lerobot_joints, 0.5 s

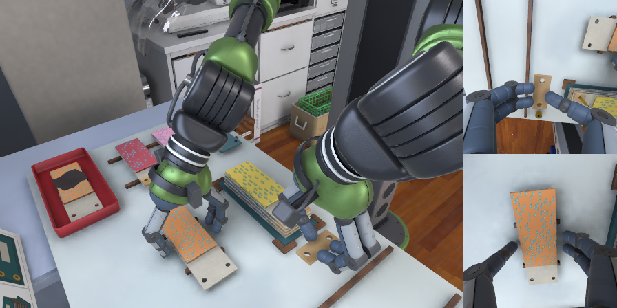R joints -38 40 33 -34 -45 -123, 614 143 31, 0 0 -100, -100 0 0, 72, tips 0 -45 145, 12 44 146, -12 44 147. L joints 20 12 89 39 -111 82, 515 316 100, 0 3 -100, 1 -100 -3, 14, tips 0 16 129, 12 -16 131, -12 -16 131. Torso joints 663. Base. Camera 749 465 446, -46 -66 -60, -81 59 -3
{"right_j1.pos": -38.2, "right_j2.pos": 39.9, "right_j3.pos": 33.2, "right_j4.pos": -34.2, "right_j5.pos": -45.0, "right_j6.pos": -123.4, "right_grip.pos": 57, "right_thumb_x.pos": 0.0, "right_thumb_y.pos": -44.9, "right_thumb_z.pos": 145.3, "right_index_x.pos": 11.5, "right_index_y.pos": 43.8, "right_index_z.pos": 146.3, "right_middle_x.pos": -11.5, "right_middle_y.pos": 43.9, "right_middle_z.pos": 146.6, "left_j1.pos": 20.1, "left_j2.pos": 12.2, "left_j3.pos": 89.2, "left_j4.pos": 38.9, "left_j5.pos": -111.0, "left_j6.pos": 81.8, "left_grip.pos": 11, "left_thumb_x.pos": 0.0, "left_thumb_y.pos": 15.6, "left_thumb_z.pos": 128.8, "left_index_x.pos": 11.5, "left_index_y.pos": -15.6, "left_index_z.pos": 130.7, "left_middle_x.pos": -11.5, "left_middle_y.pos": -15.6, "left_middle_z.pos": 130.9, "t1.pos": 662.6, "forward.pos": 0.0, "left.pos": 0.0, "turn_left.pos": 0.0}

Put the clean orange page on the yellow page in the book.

{"right_j1.pos": -38.2, "right_j2.pos": 39.9, "right_j3.pos": 33.3, "right_j4.pos": -34.1, "right_j5.pos": -45.0, "right_j6.pos": -123.5, "right_grip.pos": 46, "right_thumb_x.pos": 0.0, "right_thumb_y.pos": -36.3, "right_thumb_z.pos": 145.4, "right_index_x.pos": 11.5, "right_index_y.pos": 36.0, "right_index_z.pos": 146.4, "right_middle_x.pos": -11.5, "right_middle_y.pos": 36.3, "right_middle_z.pos": 146.6, "left_j1.pos": 20.2, "left_j2.pos": 12.2, "left_j3.pos": 89.2, "left_j4.pos": 38.9, "left_j5.pos": -111.0, "left_j6.pos": 81.8, "left_grip.pos": 0, "left_thumb_x.pos": 0.0, "left_thumb_y.pos": 11.7, "left_thumb_z.pos": 126.8, "left_index_x.pos": 11.5, "left_index_y.pos": -13.4, "left_index_z.pos": 129.6, "left_middle_x.pos": -11.5, "left_middle_y.pos": -13.2, "left_middle_z.pos": 130.0, "t1.pos": 662.6, "forward.pos": 0.1, "left.pos": -0.1, "turn_left.pos": 0.0}
